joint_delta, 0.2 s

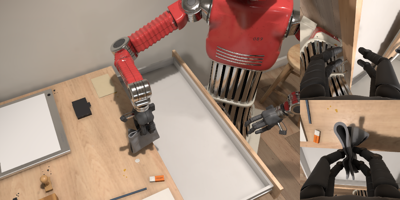R joints 69 46 -52 97 -110 103 -8, 569 -290 754, 3 3 -100, -66 -75 -4, 4, tips 18 -7 146, 18 13 146, -18 11 147, -18 -9 145. L joints 75 68 -110 138 45 -34 -149, 327 137 637, 16 -57 -81, 60 -60 53, 40, tips 18 28 146, 18 -28 146, -18 -28 146, -18 28 147. Torso joints 270. Camera 1215 30 1793, -59 -26 -76, -35 93 -4

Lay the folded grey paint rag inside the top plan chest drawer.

R545441439487501496577496t500528482i500459473m500460472r500537475 L500500500500501500500500t500500500i500499501m500500500r500500500
